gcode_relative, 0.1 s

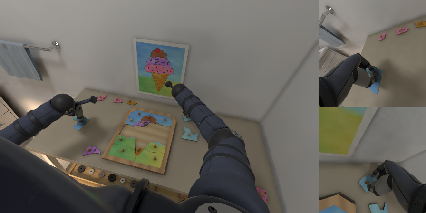R 695 -193 48, 0 -1 -100, 76 -65 0, 11, tips 15 28 124, 16 65 125, 6 44 74, -10 40 66, -21 39 59. L 480 309 68, 0 0 -100, -79 -61 0, 2, tips 15 -34 124, 16 -56 125, 7 -45 62, -10 -42 56, -22 -42 51. Base. Camera 62 -170 656, 71 16 -68, 25 -97 4

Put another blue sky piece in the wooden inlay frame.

T1 G91 G1 X0.0 Y0.0 Z0.0 A0.0 B0.0 C0.0 S10.9
T2 G91 G1 X0.0 Y-5.2 Z0.1 A-0.1 B-0.1 C-3.5 S0.2
